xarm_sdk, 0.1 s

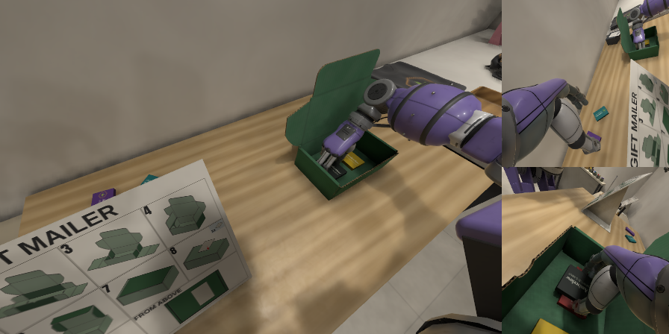R 423 -386 811, 0 0 -100, -18 98 0, 50, tips 16 15 124, 23 80 125, 7 80 125, -10 43 56. L 375 241 1133, 0 0 -100, -77 64 0, 69, tips 15 -5 125, 24 -89 125, 6 -89 125, -10 -40 66. Base. Head -20 52. Camera 169 -26 1265, 58 -21 -79, -34 -94 0
right.set_servo_cartesian([423.1, -386.4, 811.1, -180.0, 0.0, -169.6])
right.set_gripper_position(444)
right.move_thumb(15.9, 14.7, 124.5)
right.move_index(23.4, 80.0, 125.5)
right.move_middle(6.5, 79.8, 124.8)
right.move_ring(-10.3, 42.8, 55.7)
left.set_servo_cartesian([375.4, 241.5, 1132.6, 179.9, -0.1, -129.8])
left.set_gripper_position(613)
left.move_thumb(15.2, -4.9, 124.5)
left.move_index(23.7, -89.0, 125.4)
left.move_middle(6.1, -89.3, 125.3)
left.move_ring(-9.8, -40.1, 65.9)
base.move(0.0, 0.0, 0.0)
head.move(-20.0, 52.0)

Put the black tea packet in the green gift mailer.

right.set_servo_cartesian([423.1, -386.5, 809.1, -179.9, 0.1, -169.6])
right.set_gripper_position(451)
right.move_thumb(15.9, 13.4, 124.4)
right.move_index(23.5, 81.5, 125.4)
right.move_middle(6.5, 80.8, 124.8)
right.move_ring(-10.3, 41.9, 56.3)
left.set_servo_cartesian([375.3, 241.6, 1132.6, 179.9, -0.1, -129.8])
left.set_gripper_position(611)
left.move_thumb(15.1, -5.0, 124.5)
left.move_middle(6.1, -89.5, 125.3)
left.move_ring(-9.8, -39.9, 65.2)
base.move(-0.1, -0.1, 0.0)
